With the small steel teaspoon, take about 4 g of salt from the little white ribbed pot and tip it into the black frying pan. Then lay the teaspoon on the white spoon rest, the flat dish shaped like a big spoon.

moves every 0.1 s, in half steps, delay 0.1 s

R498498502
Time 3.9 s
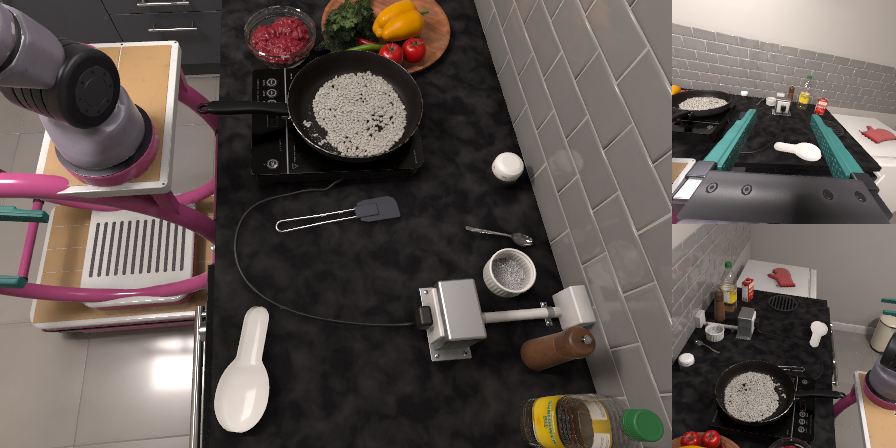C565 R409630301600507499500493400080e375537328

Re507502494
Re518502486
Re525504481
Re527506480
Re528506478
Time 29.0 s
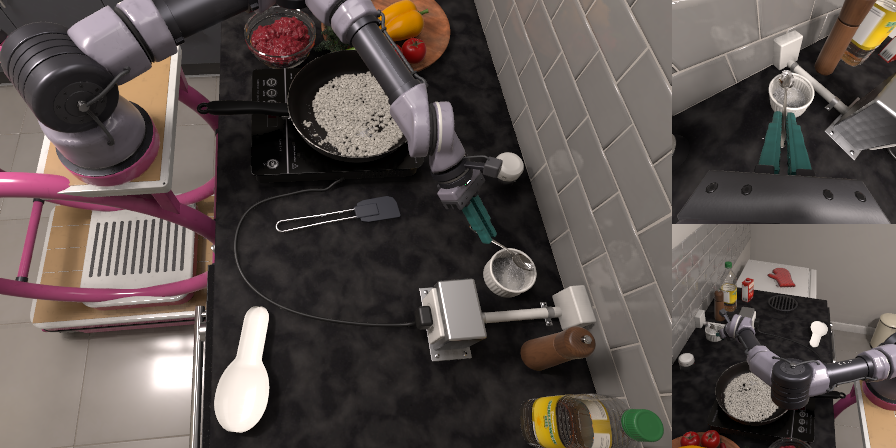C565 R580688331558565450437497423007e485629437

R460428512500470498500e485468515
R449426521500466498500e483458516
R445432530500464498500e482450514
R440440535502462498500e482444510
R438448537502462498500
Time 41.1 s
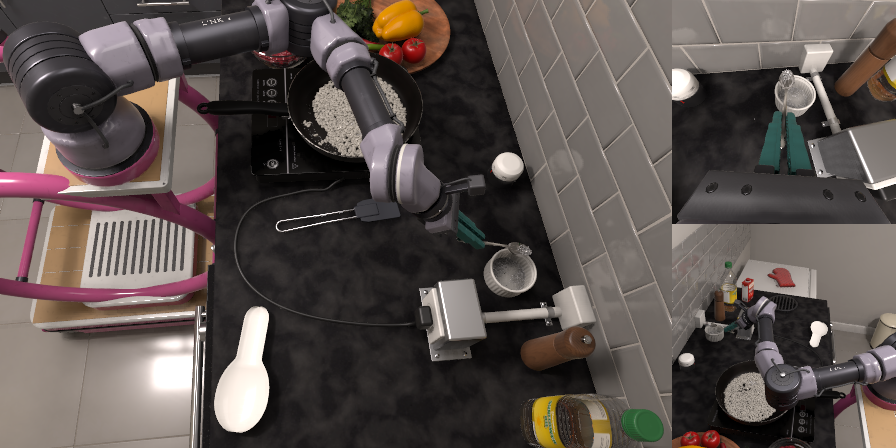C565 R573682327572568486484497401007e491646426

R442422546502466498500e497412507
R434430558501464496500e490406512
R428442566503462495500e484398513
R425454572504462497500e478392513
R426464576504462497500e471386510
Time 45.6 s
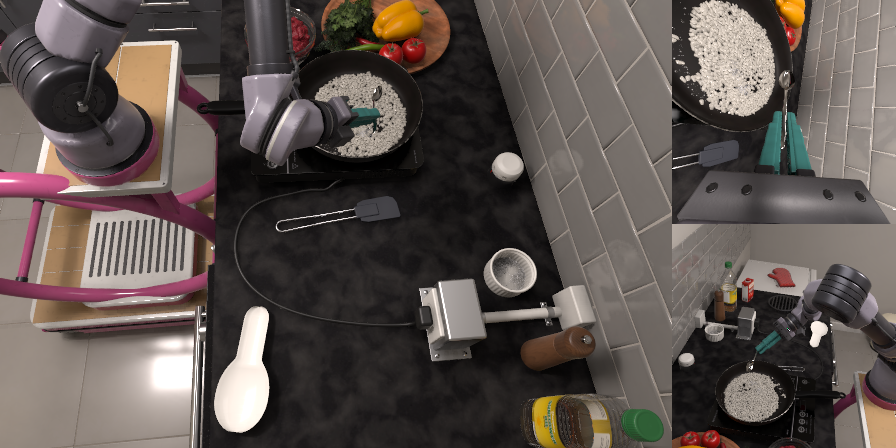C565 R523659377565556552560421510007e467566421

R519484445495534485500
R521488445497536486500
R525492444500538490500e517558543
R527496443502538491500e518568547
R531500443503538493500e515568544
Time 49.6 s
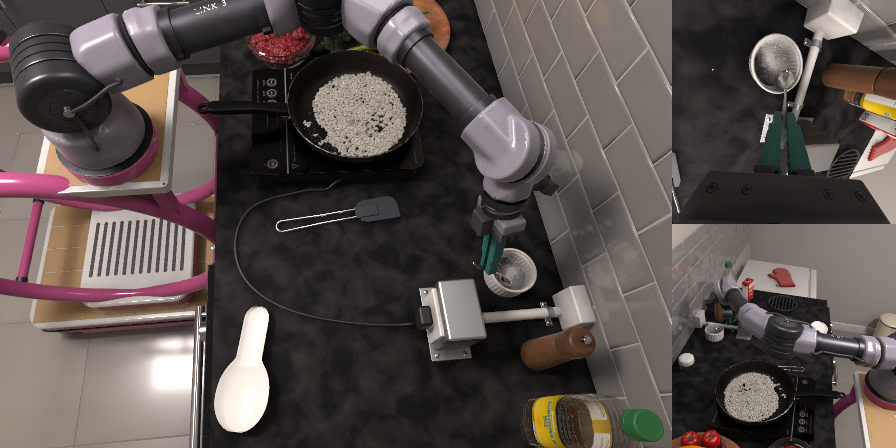C565 R575685314513592464522462410007e499616405

R500514498501500504500
R504502497500500512500
R505500495495496505500
R505504497490492492500
R507508505486490482500
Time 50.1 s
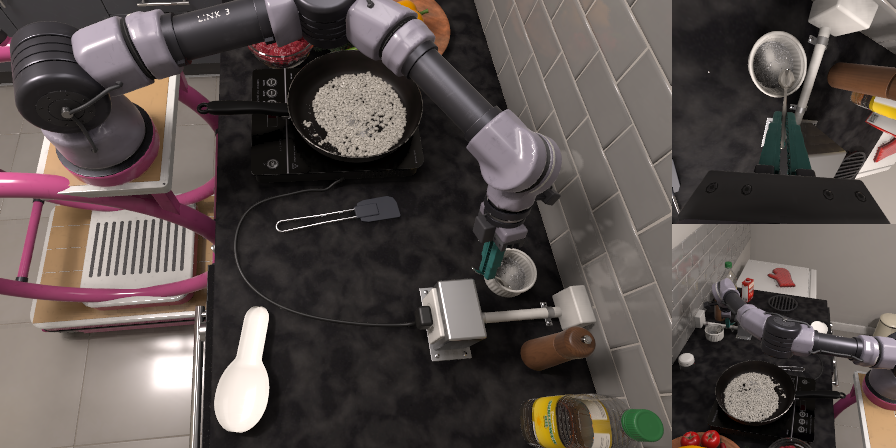C565 R576689313510593464523463410007e500619403

R510510508483488479500e485524556
R511510512481488479500
R511508514482490483500
R510504518487494486500
R506502521492498491500
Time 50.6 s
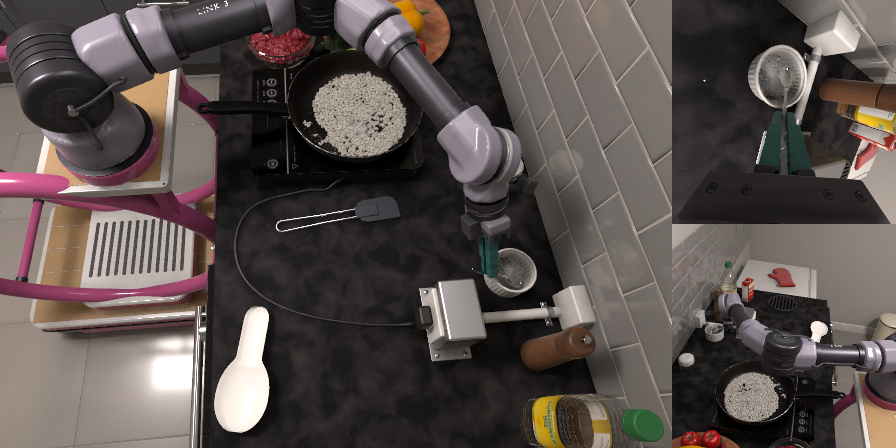C565 R579692315529583453524446419007e496624416

R504498522503502495500
R504496520512508500500
R502496518521512502500
R501494516527514501500
R498494513528516496500
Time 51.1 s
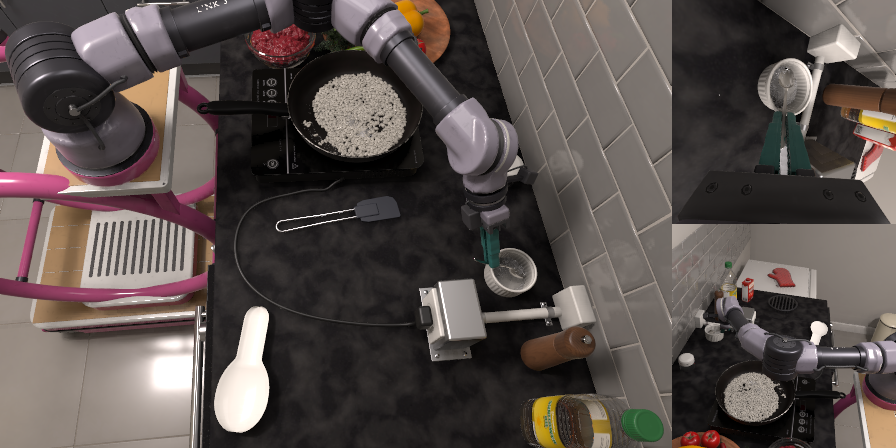C565 R581693320530585456518450416007e496624417

R496494511529516492500
R494494509526514489500
R491492508523514485500
R489496504520512480500
R488496502517510474500e495474503
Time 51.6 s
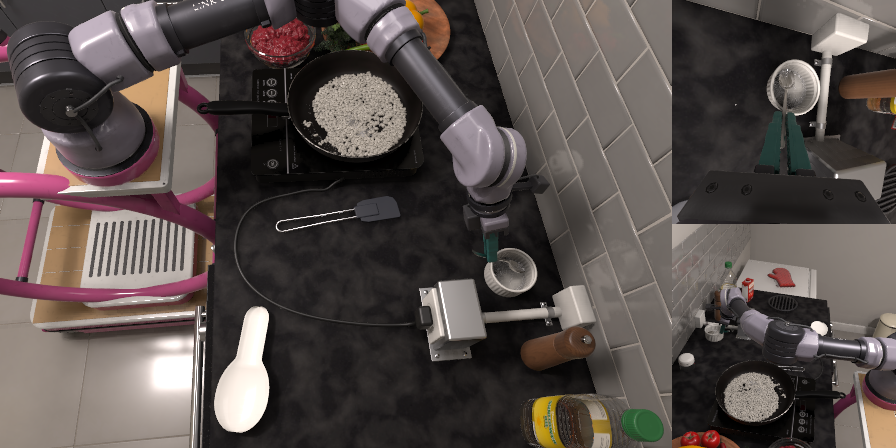C565 R581692323532591474502472404007e497615411

R488500502516508470500e493478507
R490500502514506469500e493480507
R490498500509504472500
R492496500506502478500
R493498504507502482500
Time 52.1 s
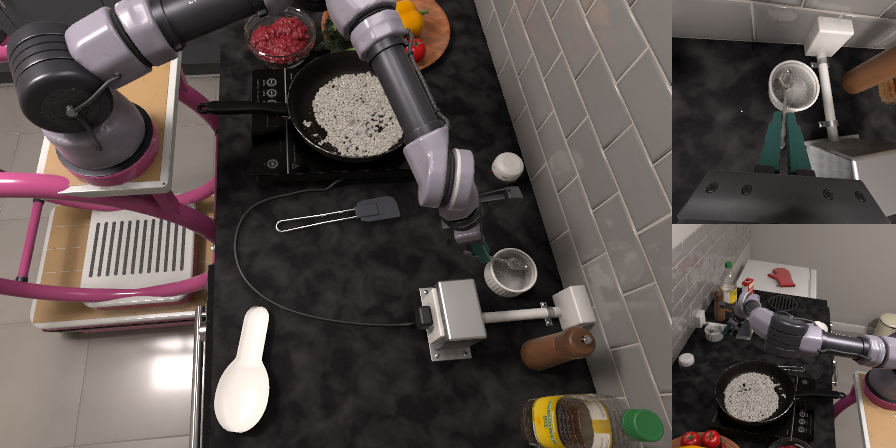C565 R578692323553583483490486401007e495609412

R493498504508502480500
R492496502509502474500
R490490500509500472500
R486468501504494481500
R484444503502486491500e494466491
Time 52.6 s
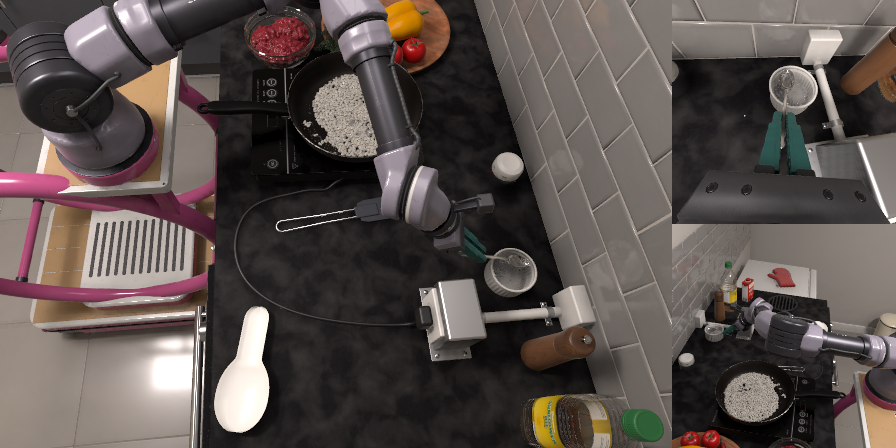C565 R576692323570571488487496401007e495609412

R476424511501480496500
R466414521502476498500
R454412536502472498500
R444418548502470498500e462410493
R437428562502468498500e455414499
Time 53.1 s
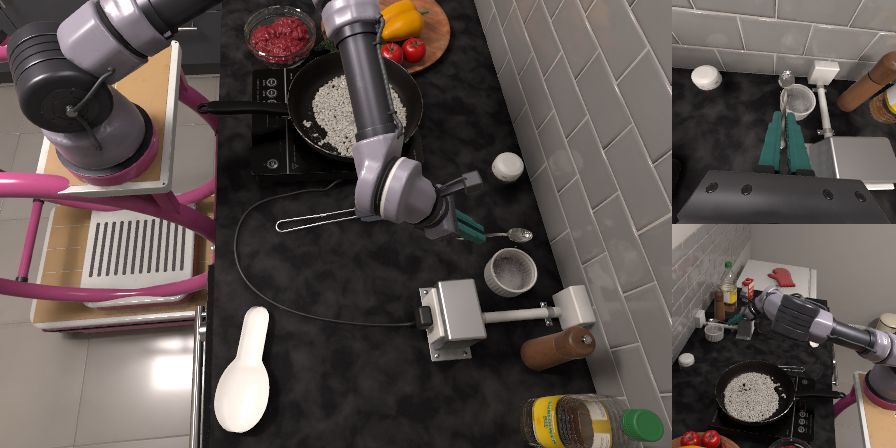C565 R569673327574567502505497400007e490592409

R431440571504466497500e450414496
R428452576504466497500
R427462580504466497500
R426472587504464499500
R424480589504464499500
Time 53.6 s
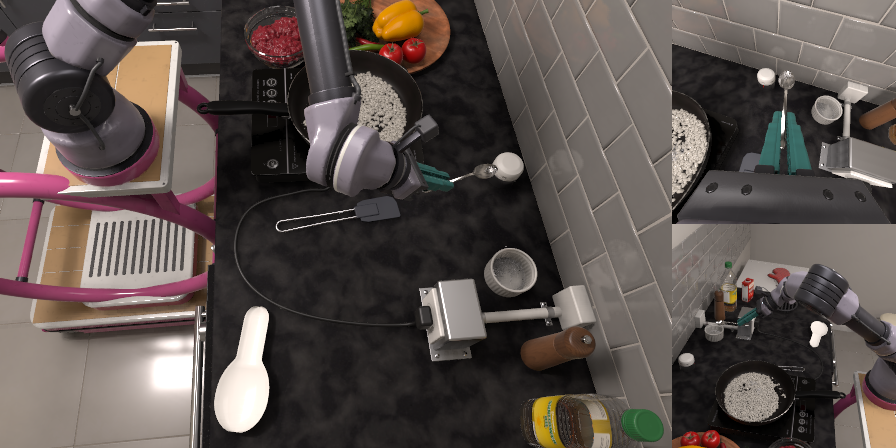C565 R551658346573564525534498406007e476569409

R425488591502464500500e449446492
R427496592504464499500e456456493
R432506589504464499500
R437512582504468499500
R447516572502472500500
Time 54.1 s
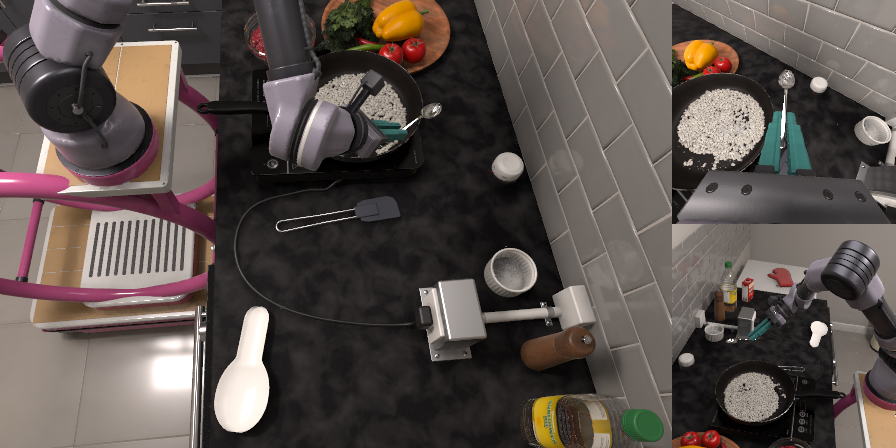C565 R532656370562561549562499422007e463555407

R461516557502478500500
R473512538502484500500
R482508522502490500500
R490504512
R495500505
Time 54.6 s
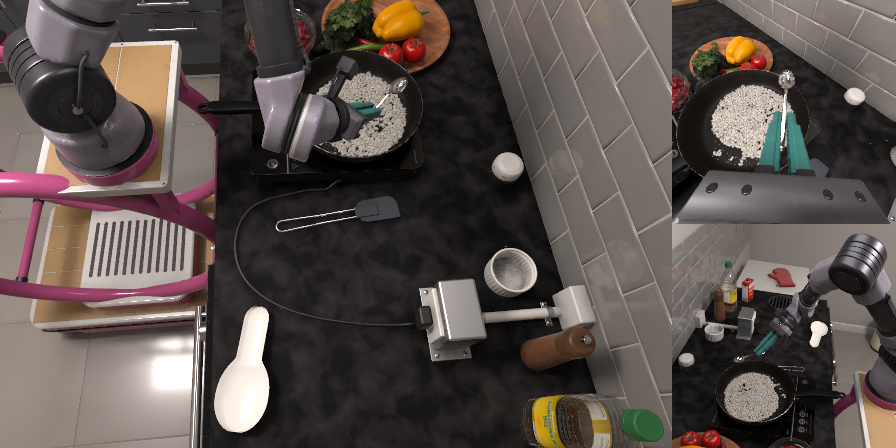C565 R523660383553560560575500434007e460552405

hold
hold
hold
R498498500
hold
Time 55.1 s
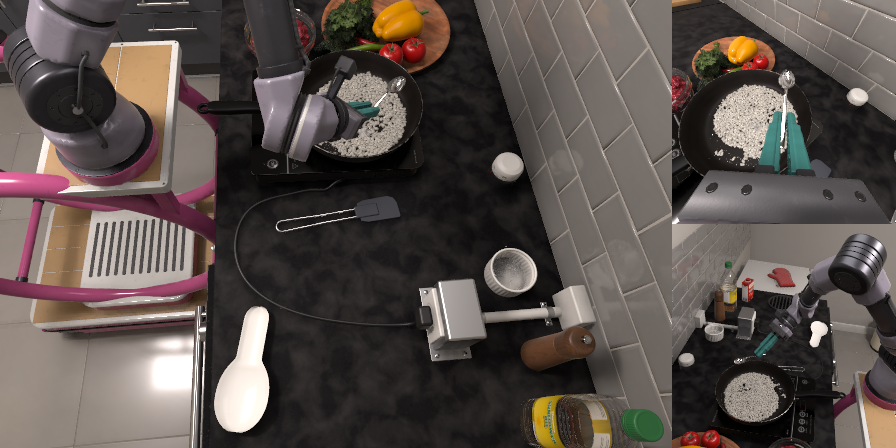C565 R523660383552560561576500435007e460552405

R498498500492490489500
R498498500476472472500e497498496
R498498500463458457500e494494493
R498498502455448448500e493490485
R498496500452444444500e492488481
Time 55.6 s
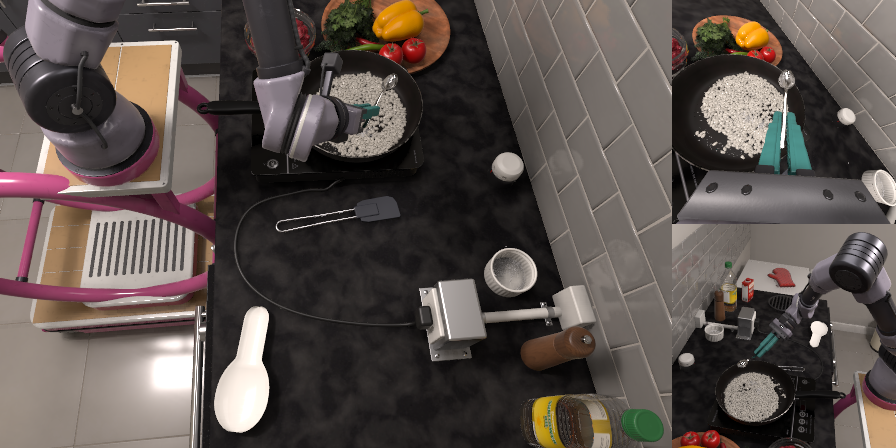C565 R523661383552560560585469457007e460551404

R498496500452442442500e492488481
R498496500452442442500e492488481
R498498500449442441500e492490483
R498498500449442441500e493490485
R496498501452444442500e493490485
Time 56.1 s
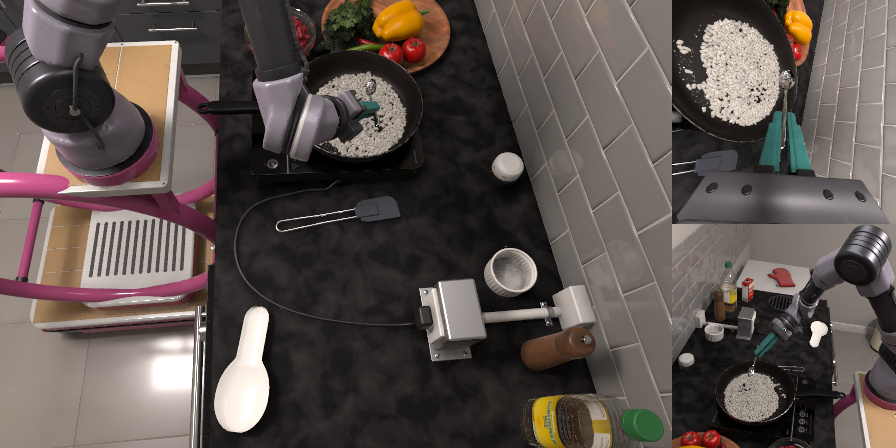C565 R523661383552560560559423526007e458548399

R496496501452444442500
R498498500450442443500
R498498502450442443500
R498498502452442442500
R498496500462456455500
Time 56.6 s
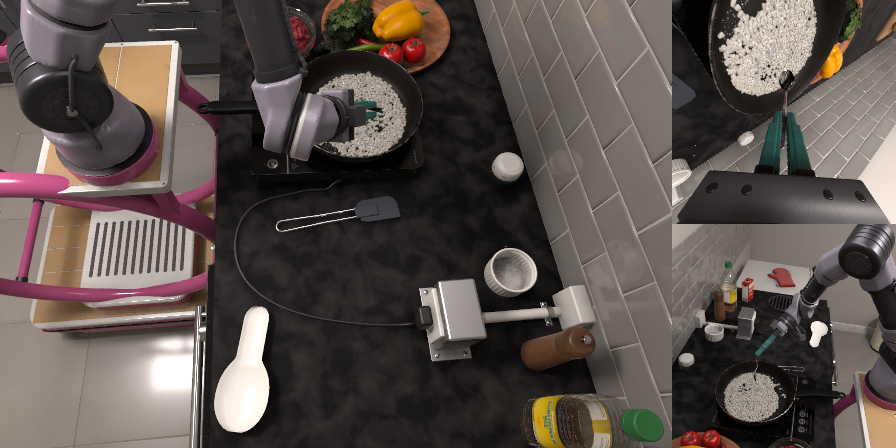C565 R523661383552560560488435575007e456546395

R498498500481480479500
R496498503495494495500
hold
R498496500
R498496500510512510500e504504509
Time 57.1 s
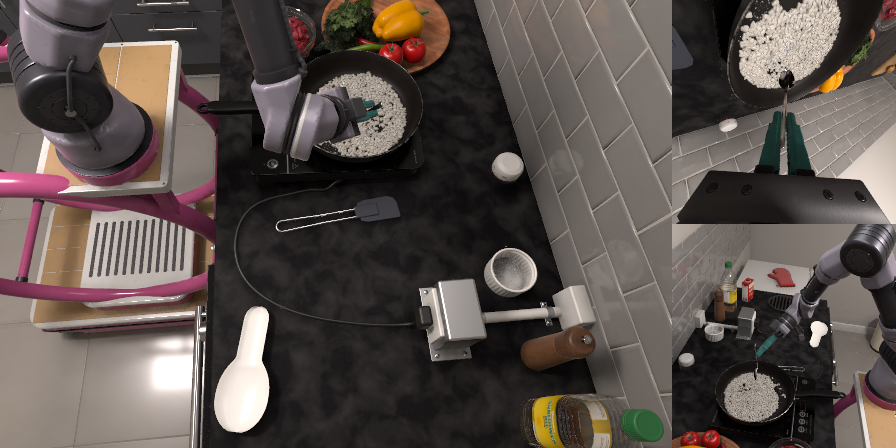C565 R523661384552560561468448579007e455545393

R498498500527532531500
R498498500543550548500
R498498500551560559500
R498498502556564564500
R498498502558566566500e508512521
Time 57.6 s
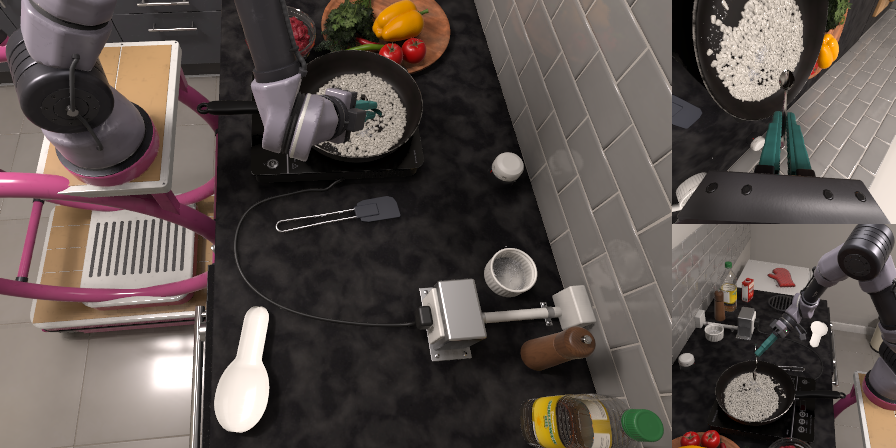C565 R523661383552560560522422559007e456546396

R498498500558566566500e509512523
R498498500557566568500e508512521
R492490489545554552500
R480480473526534525500
R465472448514524509500
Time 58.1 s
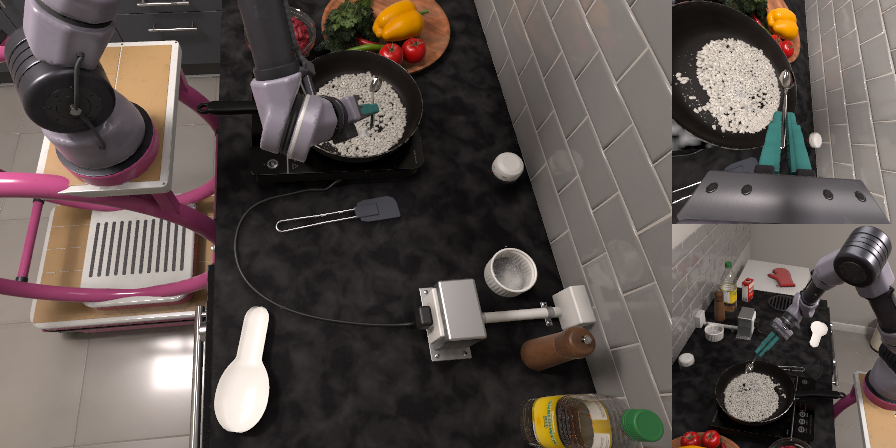C565 R522660382553560560578438493007e458548400

R453472428511522506500
R446478413513524505500
R444484407513526505500e496488442
R442490406511528506500e501492443
R442494408511528506500e504496438
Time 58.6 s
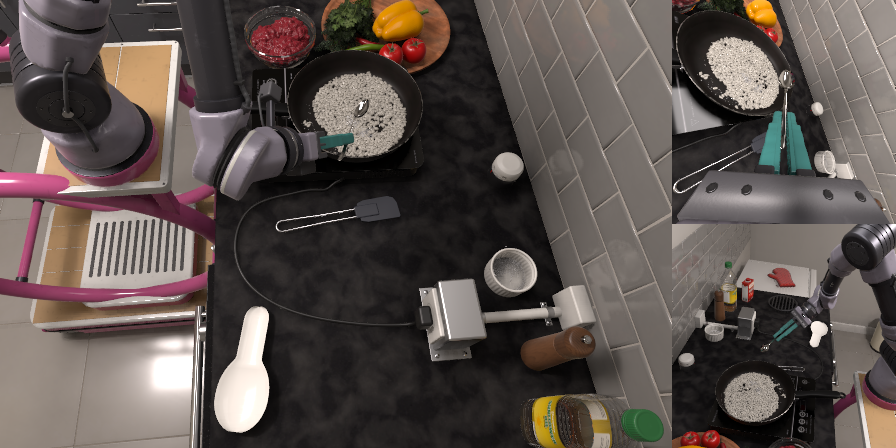C565 R509654360563556553577445467007e454543387

R442496406513528505500e507500433
R442500406514528507500e510506431
R442504406514528507500e512510428
R442506406513528505500e513514426
R442508406513528505500
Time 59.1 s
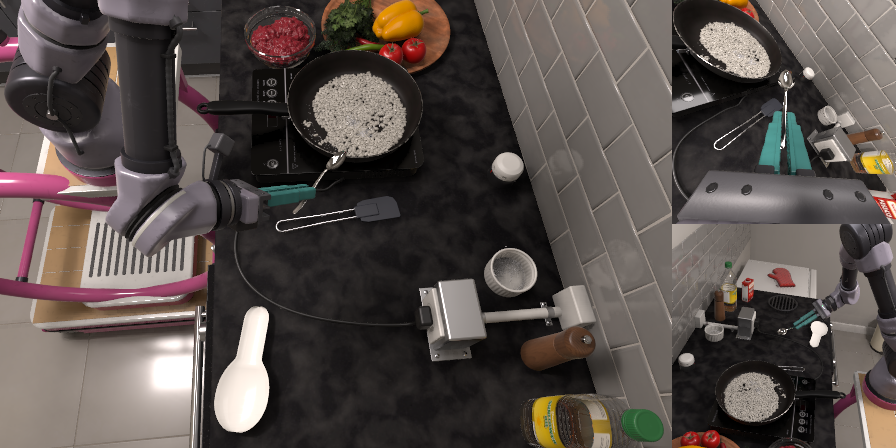C565 R493655334573554542567455441007e456543369

R442512406514530507500
R442516406514532507500
R442520408514530507500
R442522408514530507500
R444526407514532507500e514542420
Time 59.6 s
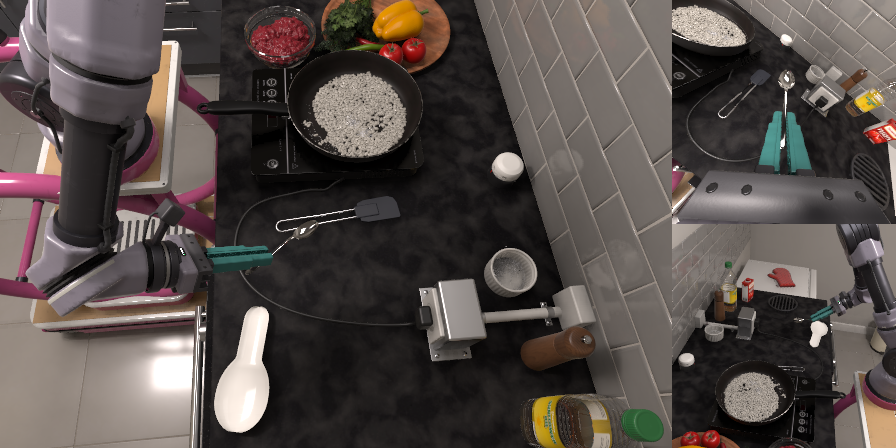C565 R478659307579554528550469419007e459549346

R445530409514534507500e517550421
R447536411514534507500
R447544411514532507500
R450552414516532507500
R453562420516534507500
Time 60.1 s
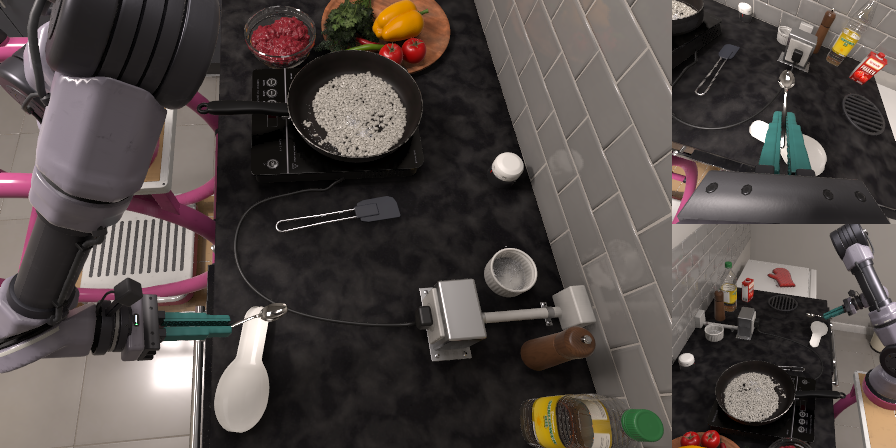C565 R463670282581557511524484404007e462563324

R459570427514534507500e525588434
R465576440512532508500
R475580456511530506500
R482568473509524504500
R489548488507516505500
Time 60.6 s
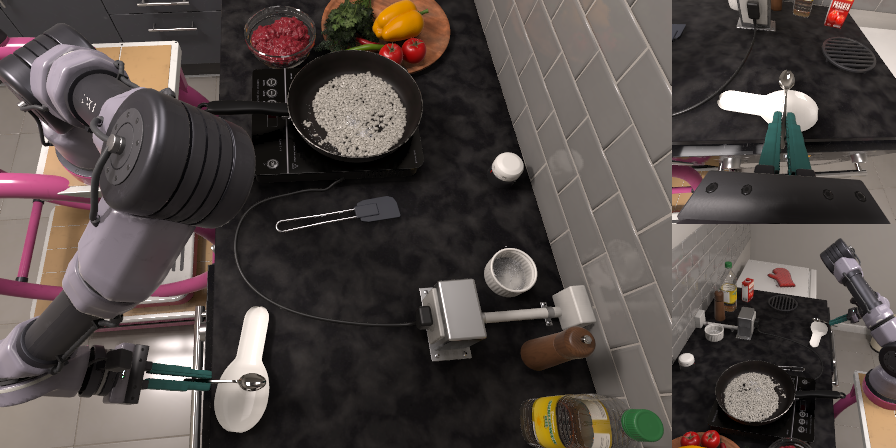C565 R454691265579562496496498400007e466586306

R495528497503510504500
R498514500
hold
hold
R498498502
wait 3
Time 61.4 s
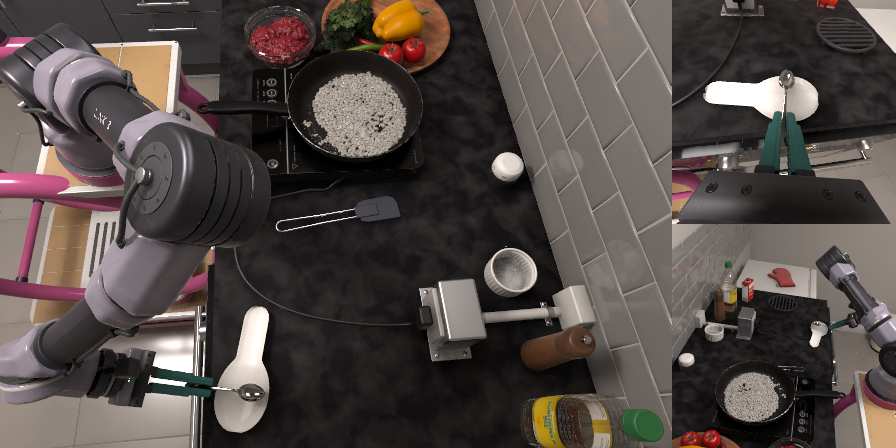C565 R453697264577563492490500401007e469594304

R498504502
R496510501
R496514501
R496516501
R496514501
R498508502
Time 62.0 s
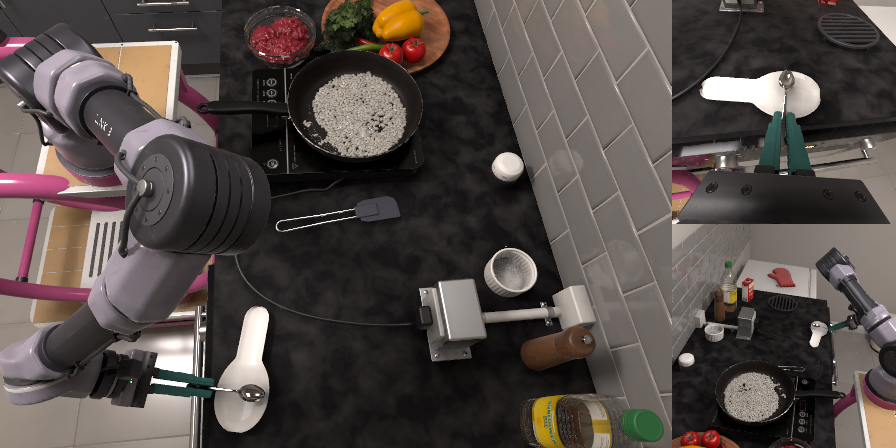C565 R453700263577563492490500401007e469596302

hold
R498500502
hold
hold
R498496502500500500514
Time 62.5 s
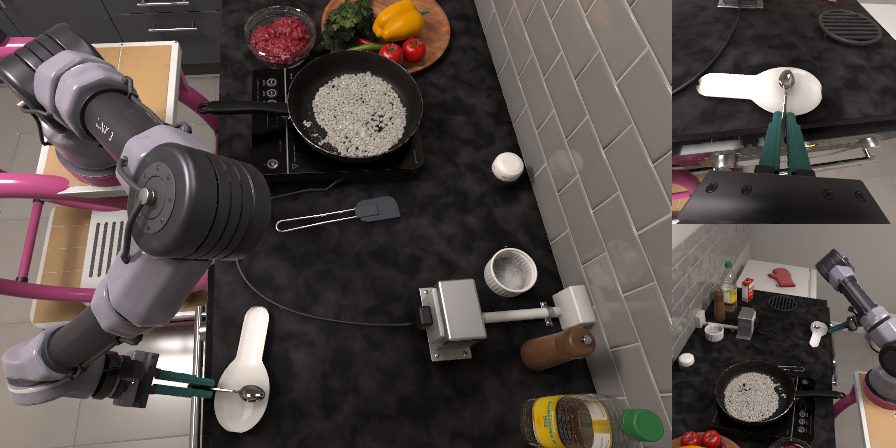C565 R453702263577563492490500401007e469598301

R498496502500500500507
hold
hold
hold
hold
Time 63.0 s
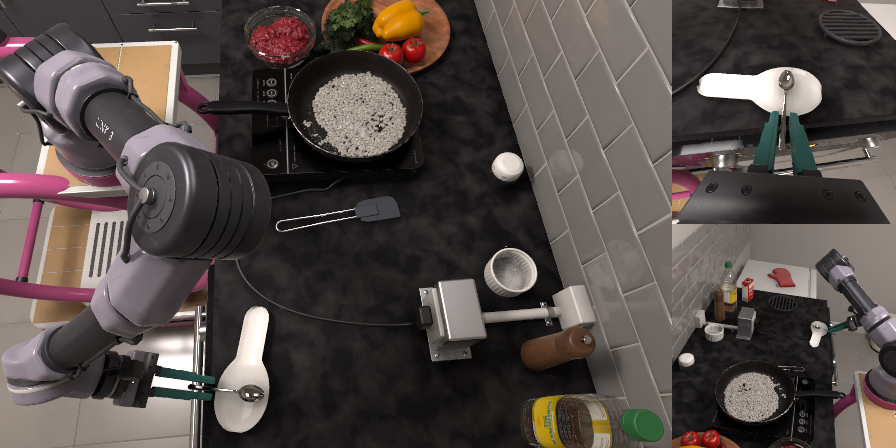C565 R453702263577563492490500401014e469598301

hold
R498490502
R498482502500500500504e503494505
R494468501e500482508
R490454502500500500526
R482434502
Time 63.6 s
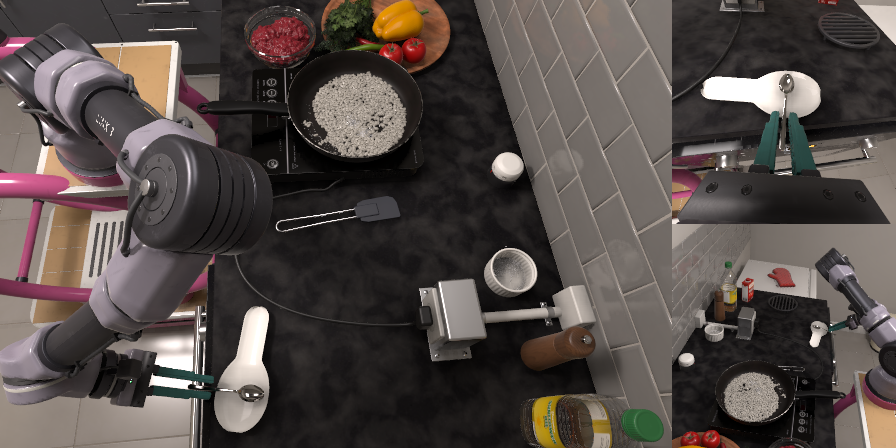C565 R452698264577563492490500401014e469595303

R474420503500500498527
R464410505
R460410506500500500516e464428522
R462420506e468440521
R468438504e471452516
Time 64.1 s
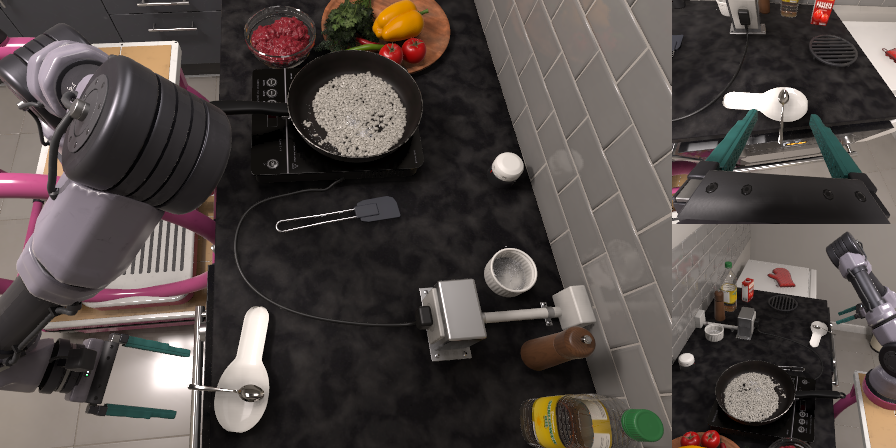C565 R445677264577563492489500401080e461577308

R478464502e481474506
Re492492502
hold
hold
hold
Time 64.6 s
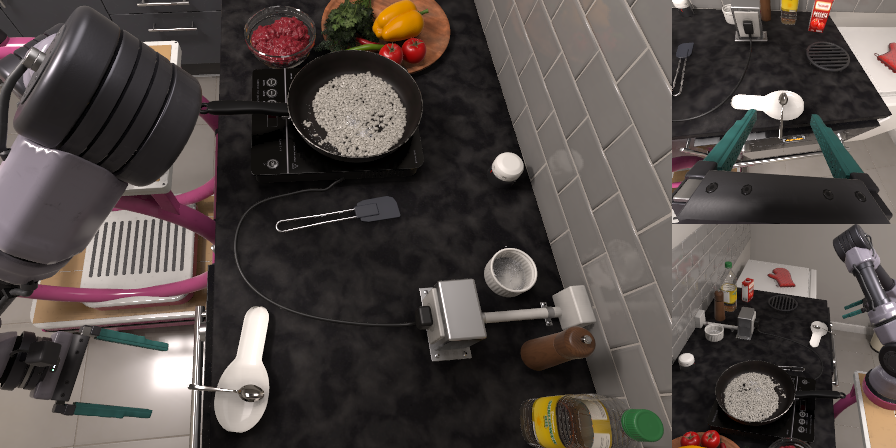C565 R441669265577563492489500401080e457570310

hold
hold
R501498504
hold
R498498502
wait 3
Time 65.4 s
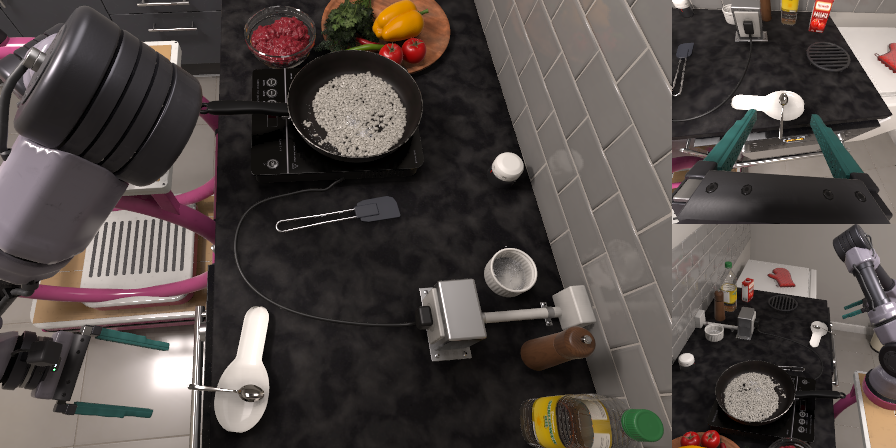C565 R441669265577563492489500401080e457570310

hold
hold
hold
hold
hold
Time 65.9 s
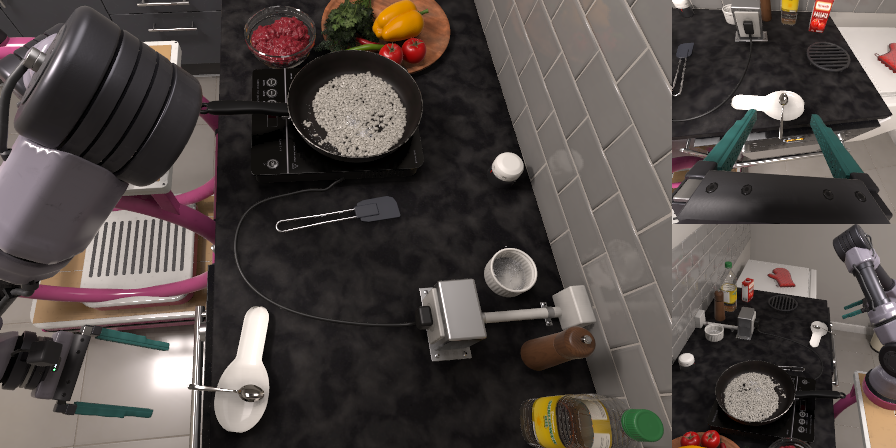C565 R441669265577563492489500401080e457570310

done
